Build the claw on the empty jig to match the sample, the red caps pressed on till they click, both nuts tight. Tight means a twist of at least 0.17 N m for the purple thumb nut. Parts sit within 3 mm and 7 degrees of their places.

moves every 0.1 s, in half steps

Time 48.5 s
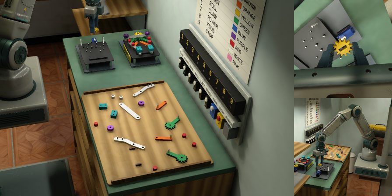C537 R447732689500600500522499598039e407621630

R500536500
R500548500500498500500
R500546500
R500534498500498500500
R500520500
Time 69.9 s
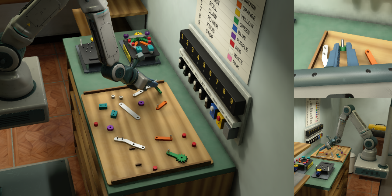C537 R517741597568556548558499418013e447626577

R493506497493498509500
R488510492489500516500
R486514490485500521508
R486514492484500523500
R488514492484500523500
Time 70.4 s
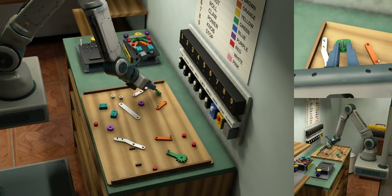C537 R514743595559569542558500419014e444623577

R488516492484500523500
R488516492484500523500
R488516492483500521500
R489516494483500521500
R491518493484500523500
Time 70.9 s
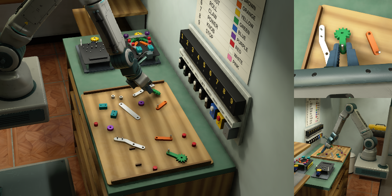C537 R511747594544584531558500419014e442621577

R493518493483500521500
R493520493483500521500
R493520495485500521500
R493520497484500523500
R493522497484500523500
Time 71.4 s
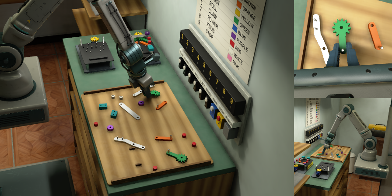C537 R510752592527594519559500419014e444624589

R493518497483500521500
R495512497490502514500
hold
hold
hold
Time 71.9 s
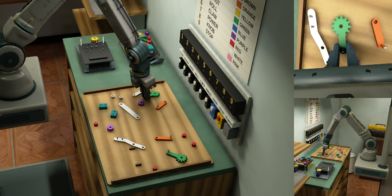C537 R509754592517598512558500419013e446628599

hold
R500502500500500500515
R500502500500500500513
R500498500
R500488500
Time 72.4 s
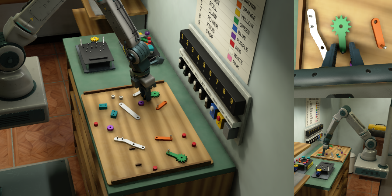C537 R509754592517598512558500419026e446628599

R500478500
R500472500497500505500
R500470500493500509500
R500472500489498516505
R498472498484500523500
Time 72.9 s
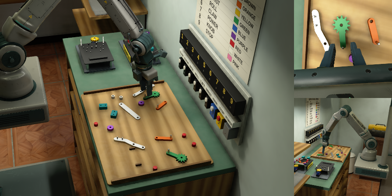C537 R509747591509599507559500419031e442627603

R498474498485500521496
R498478500490500512500
R500488498495500505500
R500496500
hold
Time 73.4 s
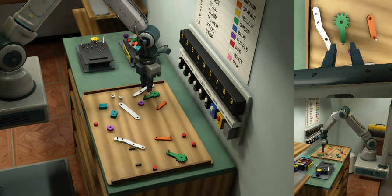C537 R508743591500600500559500419027e442629609

hold
hold
hold
R500500500500512500500
R498498500500528500503
R498500500500554500500e496510525
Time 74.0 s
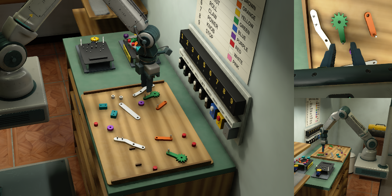C537 R508743591501600500547500412030e442629610

R498502498500574500492
R498506498500588500500
R496506499500592500500
R496508499500590500500e500524535
R498510498500584500500e500524535
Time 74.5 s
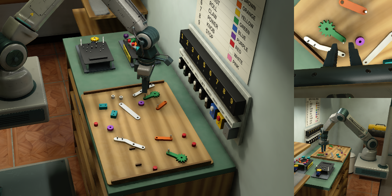C537 R507745591500600500470500405022e441634618

R498510498500568500500e502522526
R498512498500548500500
R498516500500524500500
R500516500500508500500
R500510500
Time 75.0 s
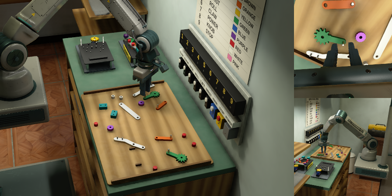C537 R507748591500600500443500418022e442638623

hold
hold
R500504500
R502510498
R500520498
R500526500
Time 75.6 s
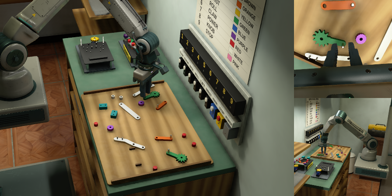C537 R507751591500600500444500417022e443639622

R500520502
hold
hold
R500500498500500500477
hold
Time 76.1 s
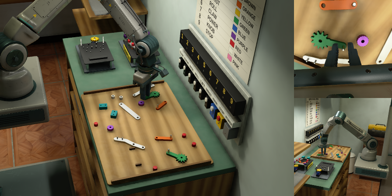C537 R507753591500600500444500417005e445641622

R500500500
hold
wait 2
R500486500
R496472503
R481460518500496500500
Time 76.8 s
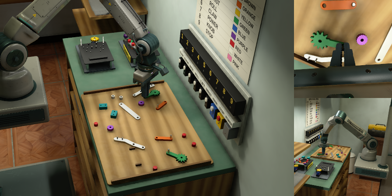C537 R507751591500600500444500417004e443639622

R462454539500490500500e448462515
R440454563500484500500e425454525
R424458580500482500500e411450525
R416464587500480500500e406452522
R412470590500478502500
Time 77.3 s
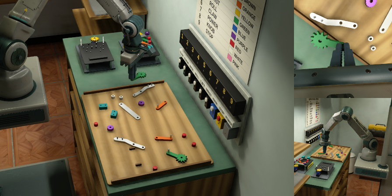C537 R491739608501600500455500411004e424627628

R412478592500478502500
R412480592500478502500
R412482592500478500500e414474505
R410486592500478500500e416480504
R410490592500478500500e423484503
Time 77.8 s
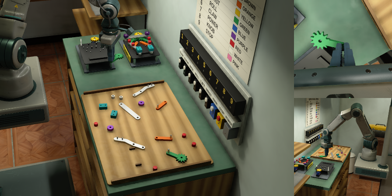C537 R468734632501600500474500403004e400619630

R412490592500478502500e429488502
R410494592500478502500
R412498592500478500500
R419502587500480500500
R428506577500482502500
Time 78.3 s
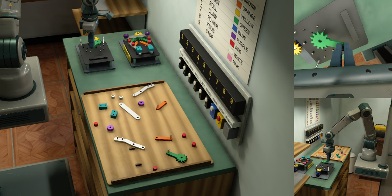C537 R446733657501600500494500400004e384617631

R445514558500486502500
R460518539502490500500e478512516
R479520520
R493520507
R502514500
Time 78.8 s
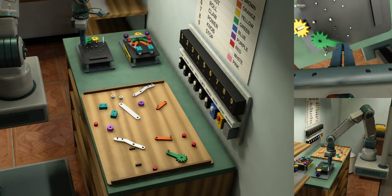C537 R437738666501600500501500400004e379620634

hold
hold
hold
R500504500
R500508500498498502500
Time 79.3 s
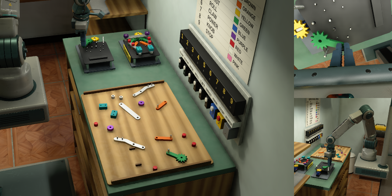C537 R437739666500600500501500400004e380620635

R500510500
R500512500500500500500
R500514500
R500516500
R500512500
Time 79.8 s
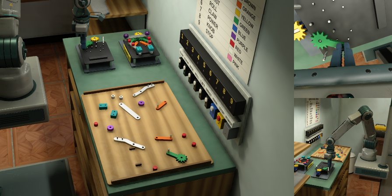C537 R437742666500600500502500400004e381622637

hold
hold
R500500500500500500515
R500500500500500500511
hold
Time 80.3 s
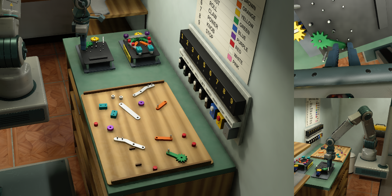C537 R437743666500600500502500400016e381622637

hold
R500494500
R500480500
R502470498
R503466493500498500500
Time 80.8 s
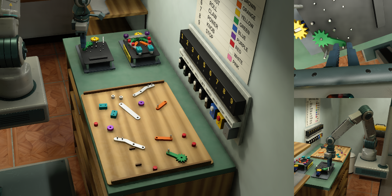C537 R437739666500600500502500400015e380621635

R512470478500490500500
R527476455500482500500
R544484427500472500500e534476464
R559488405500462500500e548474459
R565492394500456500500e557474454
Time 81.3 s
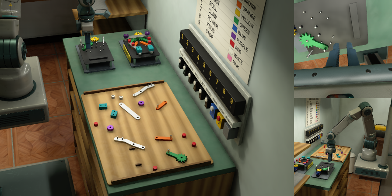C537 R445734652500600500521500402015e386614626

R568494387500456500500e561478453
R568496387500456500505e561484455
R566498387498454500500e560490457
R568500389498454500500e560494459
R568502389500454500500e560498461
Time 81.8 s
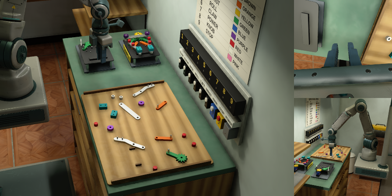C537 R463733622500600500558500419020e403610614

R570502389500454498500e563502463
R568502387500454498500e563506465
R568502387500454500500
R568504387500456500500
R570506389500456498500
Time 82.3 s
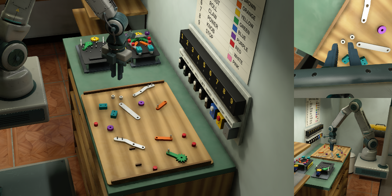C537 R481734592500600500586500449020e420612603

R568506389500454498500
R568506389500454498505e567526454
R570508387500454500500
R568510389498454500500
R568510387500454498497
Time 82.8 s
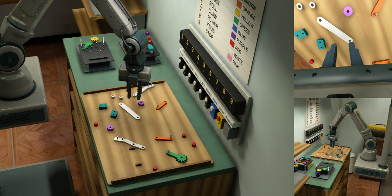C537 R498736563500600500599500488025e438619590

R568510389500454498500
R568512387500456498500e560546435
R570516389500456498500
R568518389500456498500
R565520392500456498500
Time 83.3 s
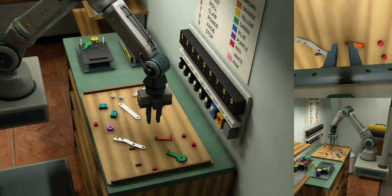C537 R516739533500600500596500529022e453632571

R560522400500460498500
R553524418500466500500
R540528438500474500500e531556456
R524528461500484498500
R509526484
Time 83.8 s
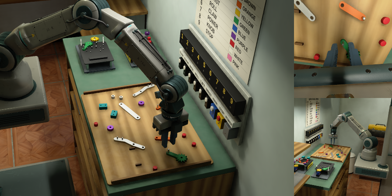C537 R527746513500600500584500554022e462646556

R504518497
hold
R500502500
hold
hold
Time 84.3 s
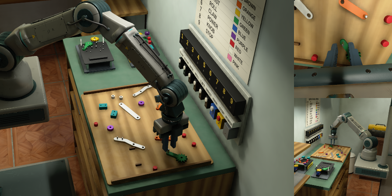C537 R528748513501600500584499554022e462648555

R500504500
R498510500
R498520500
R500526500
R500520500
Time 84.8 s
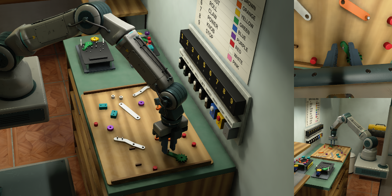C537 R527752513501600500584499554022e463649555

hold
hold
R500498500500500500478
hold
R500500500
